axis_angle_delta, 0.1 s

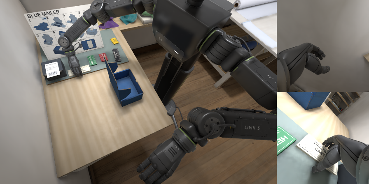R 499 -404 803, 0 0 -100, 25 97 0, 77, tips 13 -6 104, 18 84 105, 3 84 105, -11 84 102, -23 81 89. L 566 321 1173, 51 0 -86, -86 0 -51, 31, tips 13 -18 104, 18 -62 105, 3 -61 105, -11 -62 102, -23 -63 92. Base. Camera 611 281 1597, -37 -32 -87, -77 64 9

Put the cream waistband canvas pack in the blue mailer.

right position: 0.0 0.0 0.0; gripper: 5.3; thumb: 0.0 1.3 0.0; index: 0.0 -1.3 0.0; middle: 0.0 -1.2 0.0; ring: 0.0 -1.2 0.0; little: 0.0 -1.3 0.3
left position: 0.0 0.0 0.0; gripper: 3.1; thumb: 0.0 0.0 0.0; index: 0.0 0.0 0.0; middle: 0.0 -0.1 0.0; ring: 0.0 0.0 0.0; little: 0.0 0.0 0.0
base: 0.0 0.0 0.0
